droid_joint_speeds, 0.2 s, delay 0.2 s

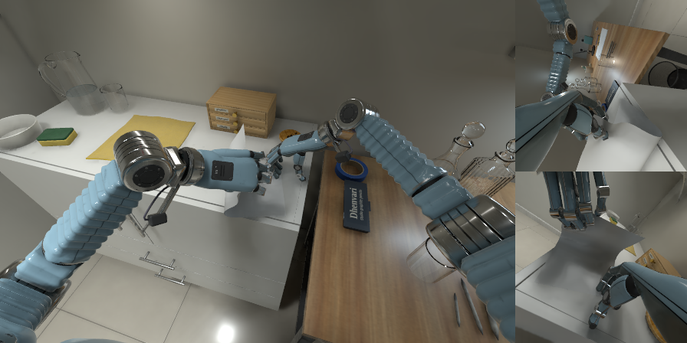R joints 64 22 -41 60 81 -72 -46, 576 57 23, -7 -18 -98, 12 97 -19, 58, tips 16 52 128, 25 126 127, 6 126 127, -11 128 122, -27 130 106. L joints 12 42 -3 138 54 -74 -49, 447 146 103, 59 28 -76, -30 95 12, 0, tips 16 -80 126, 25 -91 128, 6 -93 127, -11 -90 122, -28 -93 107. Torso joints 398. Camera 120 22 497, 67 19 -72, 28 -96 0

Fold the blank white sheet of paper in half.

[0.00, 0.00, 0.00, 0.00, 0.00, 0.00, 0.01, 0.43, 0.000, 0.000, 0.000, 0.000, 0.000, 0.000, 0.000, 0.000, 0.000, 0.000, 0.000, 0.000, 0.000, 0.000, 0.000, 0.65, -0.22, -0.75, -0.20, -0.51, -0.67, 0.31, 1.00, 0.000, 0.000, 0.000, 0.000, 0.000, 0.000, 0.000, 0.000, 0.000, 0.000, 0.000, 0.000, 0.000, 0.000, 0.000, 0.000]
